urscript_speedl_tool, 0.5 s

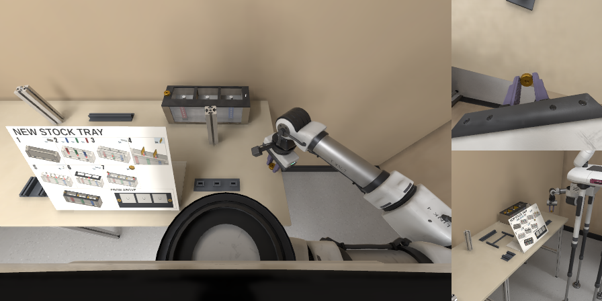R 169 553 290, 0 100 -1, -50 1 87, 25. Base. Head 0 57. Camera 613, 0 84 54, 100 0 0

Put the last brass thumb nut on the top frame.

speedl(in_tool([-0.055, 0.211, -0.093, -0.01, 0.00, 0.02]), a=5)
rq_move(255)
set_base([0.000, 0.000, 0.000])
set_head([0.00, 0.00])
